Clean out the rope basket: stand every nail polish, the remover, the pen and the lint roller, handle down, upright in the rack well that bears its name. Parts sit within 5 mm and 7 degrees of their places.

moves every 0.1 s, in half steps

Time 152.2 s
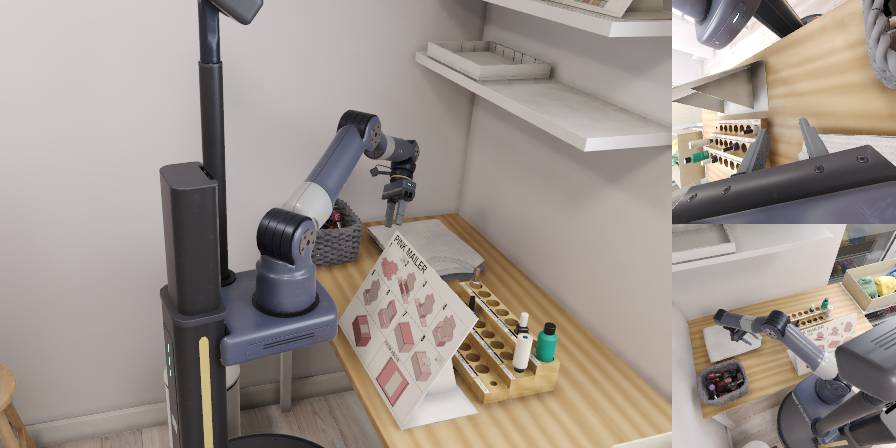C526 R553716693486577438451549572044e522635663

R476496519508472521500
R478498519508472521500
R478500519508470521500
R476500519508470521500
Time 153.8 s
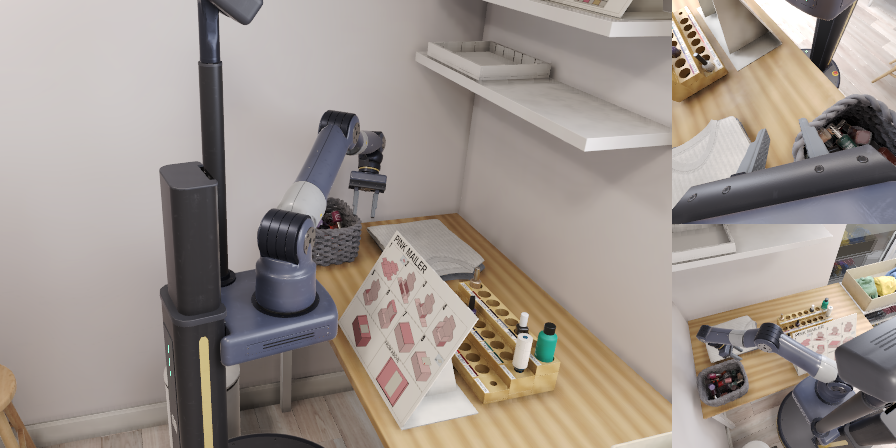C526 R531718710491581442401489500044e509638671

R471504515504470520500
R473504514504470520500
R474504512505470519500
R472504512505470519500
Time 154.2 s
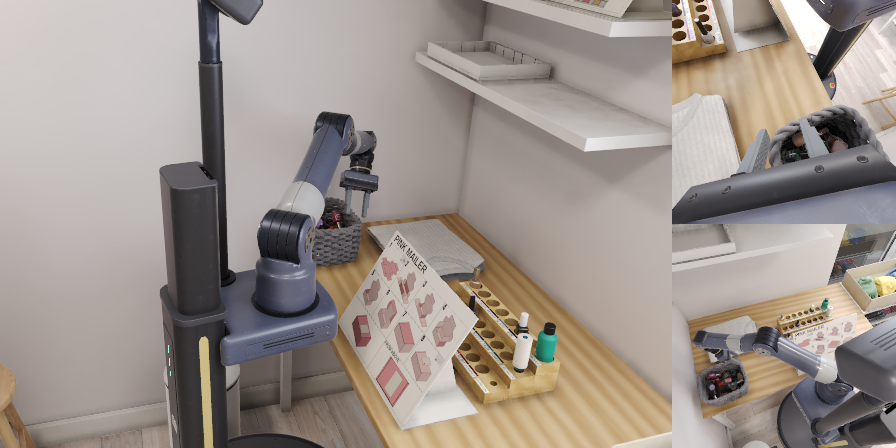C526 R525719714493582443406475477044e506639673

R472502512504470520500
R470504513504470520500
R470504513505470519500
R472502512505470519500
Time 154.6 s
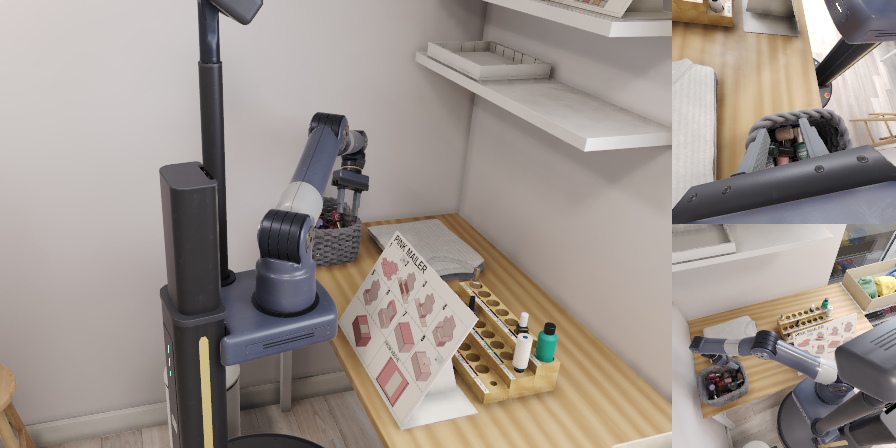C526 R519720717494582444419463455044e503640674

R472502510503470518500
R472504510503468518500
R470504511504468520500
R470502511504470520500
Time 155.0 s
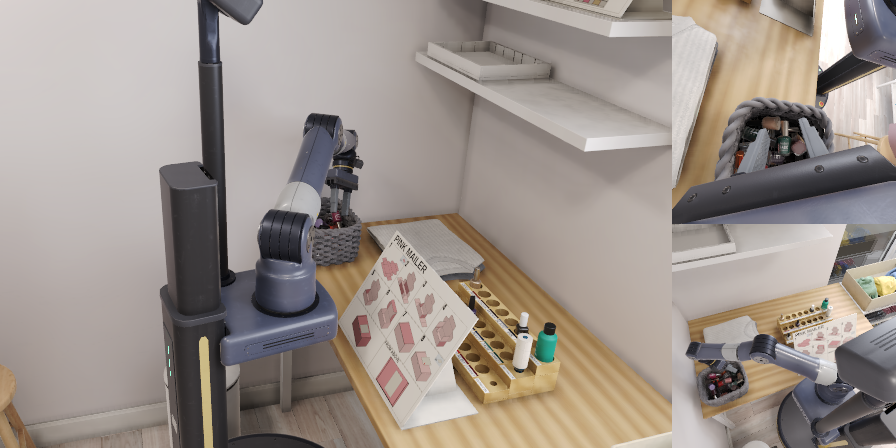C526 R513721720495583444438454437044e499641676

R471502508504470520500
R469504509504468520500
R469504509503470518500
R470502511503470518500
